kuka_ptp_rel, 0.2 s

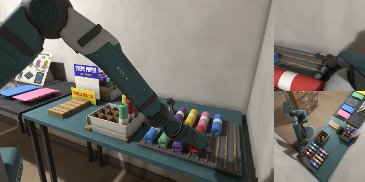R joints 100 39 104 -10 58, -19 -651 46, 44 -46 -77, -80 -60 -9, 33, tips 15 22 124, 21 70 125, 4 71 126. Torso joints 558. Base. Camera -407 -233 432, 85 -41 -32, -43 -90 0

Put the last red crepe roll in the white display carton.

PTP_REL {A1 -0.03, A2 -1.56, A3 0.16, A4 1.39, A5 0.02}
GRIP(18.2)
